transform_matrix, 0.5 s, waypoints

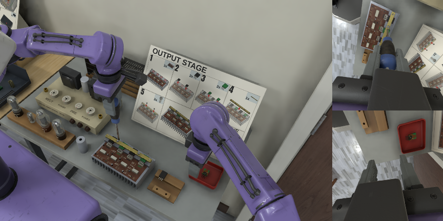R 429 -221 974, 0 0 -100, 100 2 0, 46. L 412 68 1049, 0 0 -100, 97 23 0, 29. Base. Camera 10 -355 1709, 55 33 -76, 56 -83 4
right matrix: -0.024 1.000 -0.001 0.429 1.000 0.024 0.001 -0.221 0.001 -0.001 -1.000 0.974; gripper: 0.046
left matrix: -0.225 0.974 0.000 0.412 0.974 0.225 0.003 0.068 0.003 0.000 -1.000 1.049; gripper: 0.029
base: 0.000 0.000 0.000

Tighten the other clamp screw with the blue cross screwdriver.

right matrix: -0.024 1.000 0.000 0.429 1.000 0.024 0.002 -0.221 0.002 0.000 -1.000 0.973
left matrix: -0.998 0.060 -0.005 0.413 0.060 0.998 0.000 0.051 0.005 -0.001 -1.000 1.056; gripper: 0.000
